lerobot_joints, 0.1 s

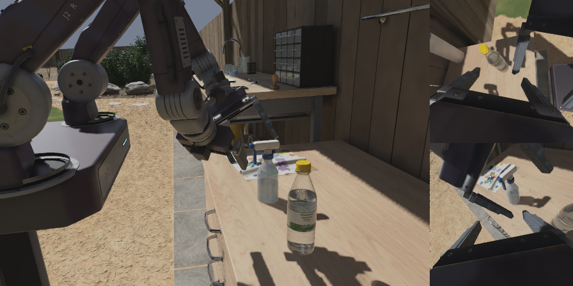R joints -18 33 140 131 43 14, 386 58 202, 35 65 -67, 83 -54 -10, 110. L joints 3 30 124 87 35 -6, 466 58 227, 36 -55 -75, -86 11 -49, 110. Torso joints 555. Camera 290 -627 452, 11 95 -29, 99 -13 -5
{"right_j1.pos": -17.7, "right_j2.pos": 33.1, "right_j3.pos": 140.3, "right_j4.pos": 130.9, "right_j5.pos": 43.2, "right_j6.pos": 14.3, "right_grip.pos": 100, "left_j1.pos": 2.7, "left_j2.pos": 29.7, "left_j3.pos": 124.0, "left_j4.pos": 86.6, "left_j5.pos": 34.8, "left_j6.pos": -6.2, "left_grip.pos": 100, "t1.pos": 555.3}

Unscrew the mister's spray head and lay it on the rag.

{"right_j1.pos": -19.8, "right_j2.pos": 53.2, "right_j3.pos": 134.8, "right_j4.pos": 147.7, "right_j5.pos": 66.4, "right_j6.pos": -2.7, "right_grip.pos": 100, "left_j1.pos": 3.0, "left_j2.pos": 24.4, "left_j3.pos": 116.3, "left_j4.pos": 53.8, "left_j5.pos": 36.9, "left_j6.pos": 4.9, "left_grip.pos": 100, "t1.pos": 555.2}
